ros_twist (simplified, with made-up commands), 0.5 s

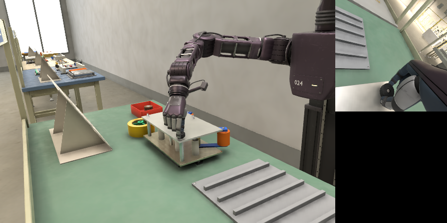R 593 -76 121, 0 0 -100, 70 72 0, 11, tips 12 22 104, 13 55 105, 5 37 60, -8 34 54, -18 33 48. Base. Camera 968 614 445, -42 -86 -30, -89 46 -7

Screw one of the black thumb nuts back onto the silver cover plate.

twist: {linear: {x: 0.001, y: 0.000, z: 0.000}, angular: {x: -0.01, y: -0.01, z: -0.40}}
gripper: {position: 0.000}
thumb: {thumb_x: 0.001, thumb_y: 0.004, thumb_z: -0.004}
index: {index_x: 0.001, index_y: -0.003, index_z: -0.003}
middle: {middle_x: 0.000, middle_y: 0.000, middle_z: -0.006}
ring: {ring_x: 0.000, ring_y: 0.000, ring_z: -0.005}
little: {little_x: -0.001, little_y: 0.000, little_z: -0.006}
cmd_vel: {linear: {x: 0.000, y: 0.000}, angular: {z: 0.000}}
